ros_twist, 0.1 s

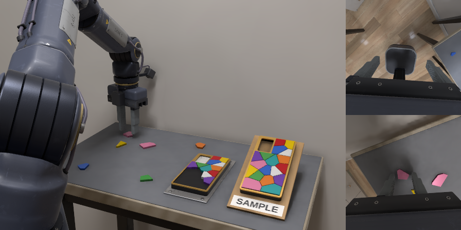R 553 -464 24, 0 0 -100, -87 -50 0, 38. L 446 -7 251, 0 0 -100, 0 -100 0, 110. Base. Camera -484 -191 437, 88 -35 -33, -37 -93 0

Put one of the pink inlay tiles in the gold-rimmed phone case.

right_twist: {linear: {x: 0.000, y: 0.000, z: 0.000}, angular: {x: 0.00, y: 0.00, z: 0.00}}
right_gripper: {position: 0.038}
left_twist: {linear: {x: 0.000, y: 0.000, z: 0.000}, angular: {x: 0.00, y: 0.00, z: 0.00}}
left_gripper: {position: 0.110}
cmd_vel: {linear: {x: 0.000, y: 0.000}, angular: {z: 0.00}}
